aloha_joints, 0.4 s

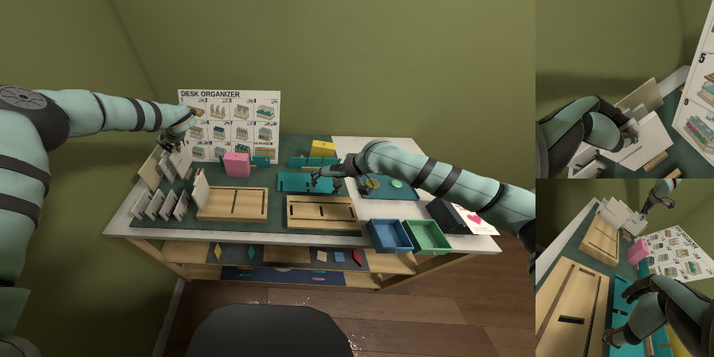R joints 58 62 -57 101 101 -58 1, 509 -170 912, 0 0 -100, 50 87 0, 54, tips 12 6 104, 17 73 105, 3 73 105. L joints 103 49 -122 67 -122 82 -65, 641 367 950, 26 0 -97, -1 -100 -1, 2, tips 14 -31 104, 19 -46 105, 6 -46 106. Torso joints 259. Base. Camera 134 3 1382, 66 3 -75, 4 -100 0
[1.804, 0.857, -2.133, 1.175, -2.124, 1.428, -1.142, 0.02, 0.014, -0.031, 0.104, 0.019, -0.046, 0.105, 0.006, -0.046, 0.106, 1.020, 1.085, -0.989, 1.764, 1.765, -1.014, 0.014, 0.67, 0.012, 0.006, 0.104, 0.017, 0.073, 0.105, 0.003, 0.073, 0.105, 0.259, 0.000, 0.000, 0.000]

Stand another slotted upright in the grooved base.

[1.949, 0.842, -2.141, 1.274, -2.107, 1.557, -1.151, 0.00, 0.017, -0.061, 0.089, 0.016, -0.026, 0.095, 0.004, -0.034, 0.100, 1.019, 1.085, -0.988, 1.764, 1.765, -1.013, 0.013, 0.67, 0.013, 0.006, 0.104, 0.018, 0.072, 0.105, 0.003, 0.072, 0.105, 0.259, 0.000, 0.000, 0.000]
